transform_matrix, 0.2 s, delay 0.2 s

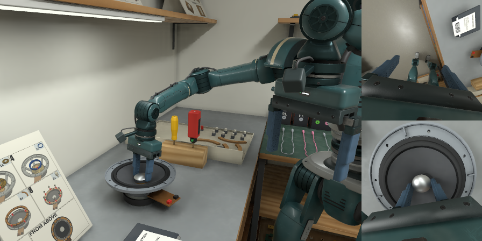R 501 -388 81, 12 4 -99, 29 -96 0, 46. L 457 120 336, 0 0 -100, 0 -100 0, 110. Base. Camera 852 353 524, -53 -79 -30, -83 55 2
right matrix: 0.950 0.285 0.124 0.501 0.283 -0.958 0.038 -0.388 0.129 -0.001 -0.992 0.081; gripper: 0.046
left matrix: 1.000 0.000 0.001 0.457 0.000 -1.000 0.000 0.120 0.001 0.000 -1.000 0.336; gripper: 0.110
base: 0.000 0.000 0.000

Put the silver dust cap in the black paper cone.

right matrix: 0.951 0.286 0.122 0.501 0.283 -0.958 0.037 -0.388 0.128 -0.001 -0.992 0.083; gripper: 0.061
left matrix: 1.000 0.000 0.001 0.457 0.000 -1.000 0.000 0.120 0.001 0.000 -1.000 0.335
